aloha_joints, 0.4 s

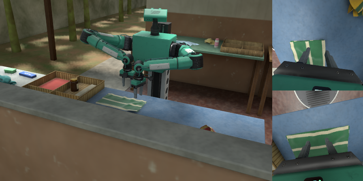R joints 109 26 -112 121 98 -70 90, 444 -59 111, 0 0 -100, -1 100 0, 50. L joints 98 29 -100 99 96 -83 -35, 584 92 122, 0 0 -100, 97 -23 0, 50. Torso joints 551. Base. Camera 2099 734 903, -84 -36 -41, -41 91 2
[1.709, 0.506, -1.748, 1.720, 1.670, -1.444, -0.605, 0.46, 1.900, 0.453, -1.949, 2.109, 1.712, -1.229, 1.564, 0.46, 0.551, 0.000, 0.000, 0.000]

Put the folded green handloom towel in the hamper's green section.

[1.682, 0.490, -1.754, 1.690, 1.655, -1.423, -0.923, 0.46, 1.865, 0.362, -1.945, 2.055, 1.695, -1.222, 1.609, 0.46, 0.550, 0.000, 0.000, 0.000]
